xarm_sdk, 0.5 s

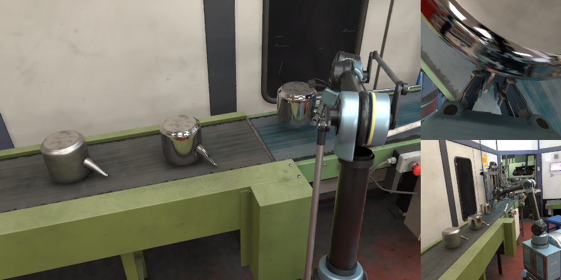R 524 -602 64, 26 0 -96, 0 -100 0, 19. Camera 170 673 843, 47 -69 -55, -85 -53 -6
arm.set_servo_cartesian([523.8, -601.9, 64.2, -179.8, -15.3, 0.0])
arm.set_gripper_position(137)

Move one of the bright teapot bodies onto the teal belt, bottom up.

arm.set_servo_cartesian([430.1, -682.4, 65.4, -180.2, -15.4, 0.0])
arm.set_gripper_position(0)
